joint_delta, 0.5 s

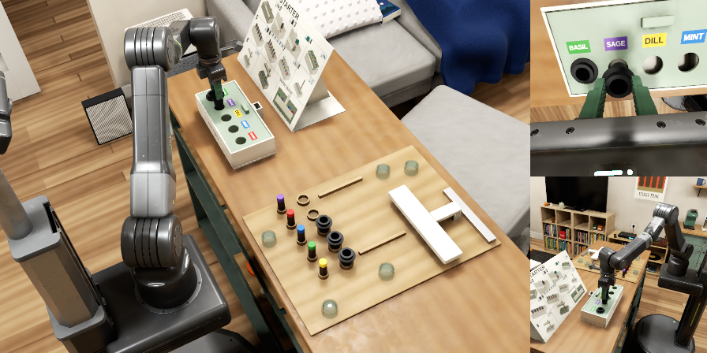R joints -62 57 56 0 68 62, 426 539 137, 0 0 -100, -2 -100 0, 32. Torso joints 506. Base. Camera 7 -916 1432, 23 62 -75, 90 -43 -8

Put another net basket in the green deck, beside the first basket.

R500536513500451500490 B500500500
